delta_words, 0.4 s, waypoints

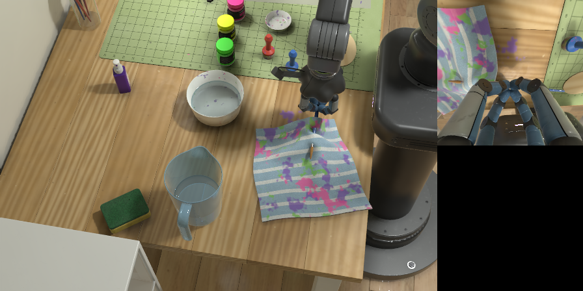R 160 1153 768, 2 100 8, 81 -6 58, 4, tips 0 -10 145, 10 -1 145, -1 10 145, -11 1 145. Camera 1226, -5 86 50, 100 6 0

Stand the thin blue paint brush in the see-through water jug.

R left 2 up 64 near 12 tipaway 28 tipright 5 close 4t500505497i491501495m501491495r510499494
